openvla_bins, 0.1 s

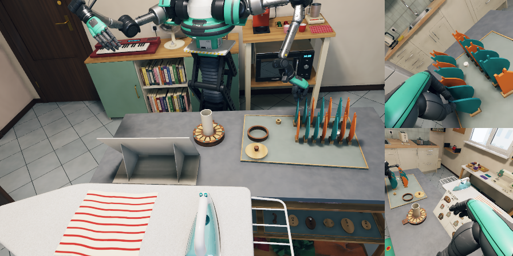R -363 -405 1230, 50 53 68, 45 52 -73, 96, tips 15 -12 123, 21 106 124, 4 106 125, -13 107 122, -28 104 102. L 543 -146 1338, 13 76 64, -97 -4 24, 0, tips 15 -39 125, 16 -54 126, 6 -44 68, -10 -40 61, -21 -39 55. Base. Camera 1764, -13 -76 -63

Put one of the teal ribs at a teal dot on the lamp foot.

128 128 128 128 128 128 255 128 128 128 128 128 128 128 128 128 128 128 128 128 128 128 126 116 117 128 128 128 0 128 128 128 128 128 128 128 128 128 128 128 128 128 128 128 128 128 128
